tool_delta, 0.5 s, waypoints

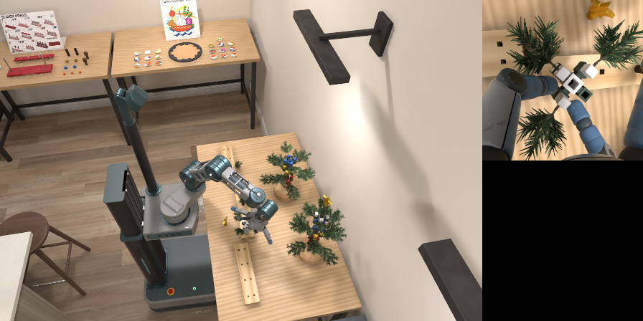R 34 1548 845, -27 94 21, 61 0 79, 23, tips 0 -21 157, 124 0 138, 0 21 157, -124 0 138. Base. Camera 1665, -1 77 63, 100 1 0

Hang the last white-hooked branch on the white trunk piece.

R540522458500500500501t500500500i500500500m500500500r500500500 B500500500
